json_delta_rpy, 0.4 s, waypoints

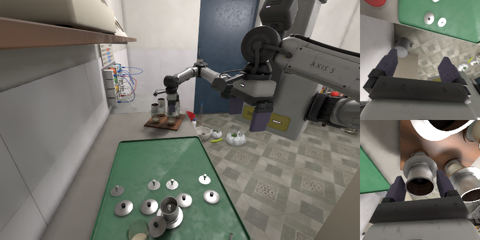R 212 -532 931, 0 0 -100, -56 -83 0, 70. L 475 71 1152, 0 0 -100, -52 -86 0, 94. Base. Camera 877 236 1329, -63 -65 -43, -72 69 2

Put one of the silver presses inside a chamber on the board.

{"right": {"position": {"x": 0.0, "y": -0.2, "z": 12.0}, "rotation": {"roll": 0.1, "pitch": 0.4, "yaw": -0.1}, "grip": 0.76}, "left": {"position": {"x": -0.2, "y": -0.2, "z": 0.0}}, "base": {"forward": 0.0, "left": 0.1, "turn_left": 0.0}}
